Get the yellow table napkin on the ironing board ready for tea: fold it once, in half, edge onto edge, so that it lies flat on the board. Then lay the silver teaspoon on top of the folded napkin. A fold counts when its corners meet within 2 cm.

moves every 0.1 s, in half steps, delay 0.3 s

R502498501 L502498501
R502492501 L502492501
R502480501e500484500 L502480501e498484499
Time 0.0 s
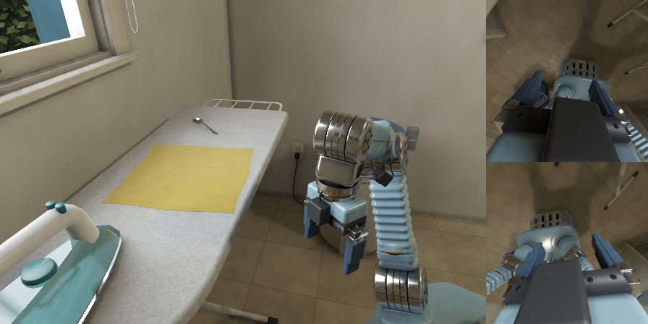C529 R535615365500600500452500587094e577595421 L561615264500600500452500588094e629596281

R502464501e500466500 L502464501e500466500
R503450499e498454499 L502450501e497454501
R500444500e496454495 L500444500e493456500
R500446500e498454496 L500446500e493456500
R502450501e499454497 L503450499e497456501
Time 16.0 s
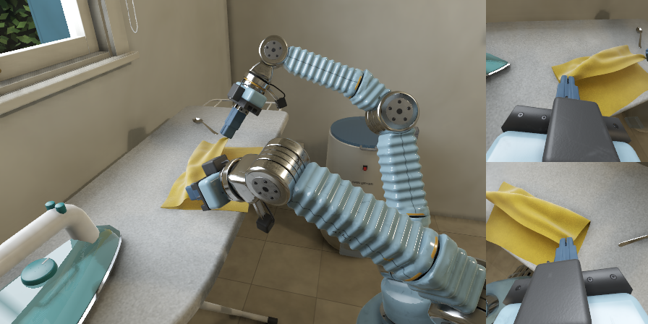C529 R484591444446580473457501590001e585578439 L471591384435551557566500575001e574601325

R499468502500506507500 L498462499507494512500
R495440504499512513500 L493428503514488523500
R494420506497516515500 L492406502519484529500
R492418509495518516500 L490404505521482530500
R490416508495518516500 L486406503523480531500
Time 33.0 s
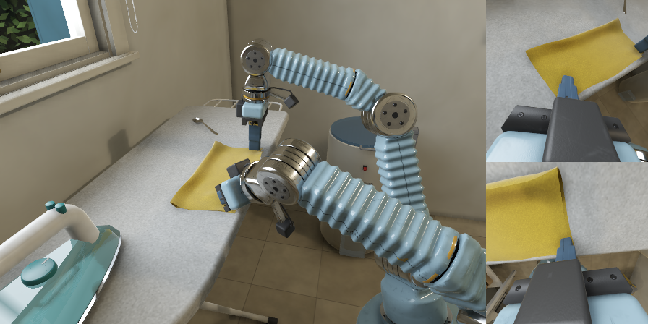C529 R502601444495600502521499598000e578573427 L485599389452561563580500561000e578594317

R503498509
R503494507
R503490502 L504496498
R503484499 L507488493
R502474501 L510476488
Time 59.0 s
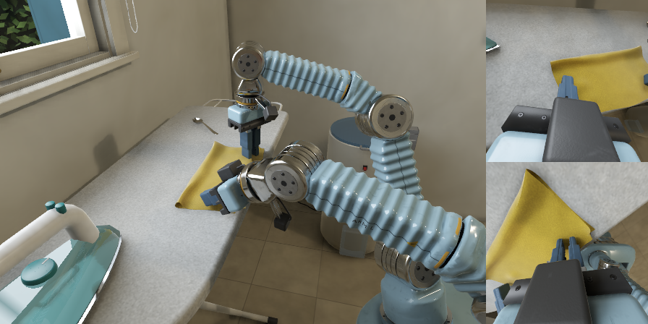C529 R500601435498600503577500564012e575573424 L477598387432554550559499581000e582590319

R506498502 L489498502
R505498503 L485498505
R505498503 L485498505
L489498502
hold
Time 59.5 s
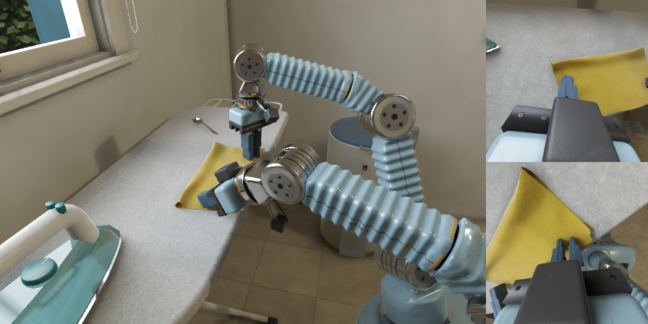C529 R500602435498600503577500564012e576573424 L475598387432554550559499581000e580593320

hold
hold
L503494499499498502500
L503488499502494504500
L501478498505490508500
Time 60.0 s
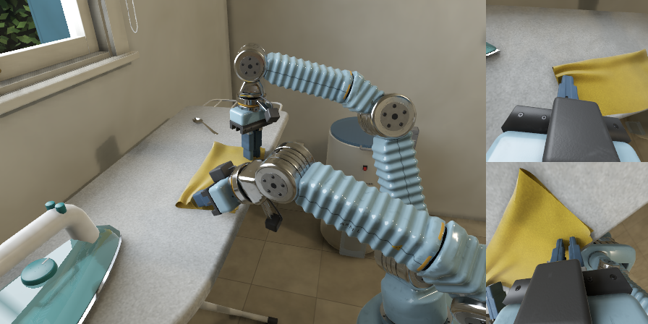C529 R500602435498600503577500564012e576573425 L473598387432554550559499581000e579595322

L498470499506486509500
L496468500505486510500
L493474500505486510500
L497482498505492508500
L501490498
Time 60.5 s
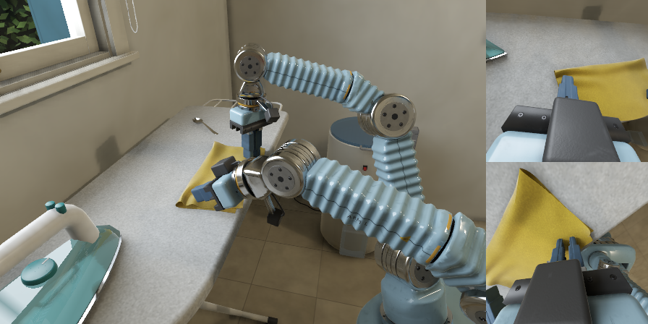C529 R500602435498600503577500564012e576573425 L472594387425549545552500586000e582592323

hold
hold
hold
L494508501
L487520501
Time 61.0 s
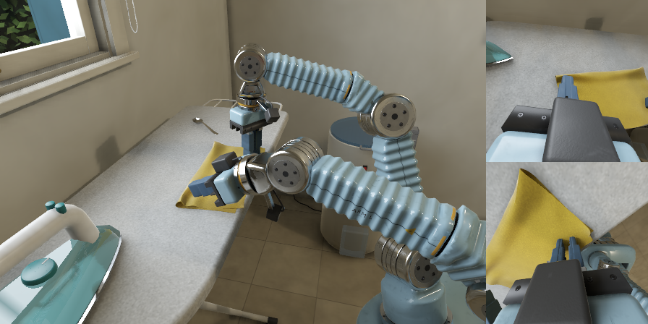C529 R500602435498600503577500564012e576573425 L471592387422545544549500587000e583591324

L486524503
L492520502
R504498500 L496514502
L496510500
R507498500 L492502502
